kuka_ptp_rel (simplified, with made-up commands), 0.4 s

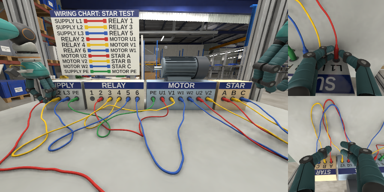R joints 82 92 -53 122 93 -84 -37, 442 -311 148, 23 0 -97, 1 100 1, 22, tips 0 -20 146, 12 19 147, -12 19 147. L joints 83 64 -56 59 84 -88 -80, 615 418 62, 9 0 -100, 3 100 0, 9, tips 0 14 145, 12 -12 146, -12 -12 146. Torso joints 452. Base. Head 0 15. Camera 200 0 184, 97 0 -26, 0 -100 0

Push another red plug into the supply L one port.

R: PTP_REL {A1 -0.01, A2 -0.02, A3 -0.01, A4 -0.07, A5 0.00, A6 0.01, A7 -0.06}
R: GRIP(22.3)
L: PTP_REL {A1 -1.23, A2 1.43, A3 0.48, A4 2.99, A5 -0.17, A6 1.55, A7 1.35}
L: GRIP(11.1)
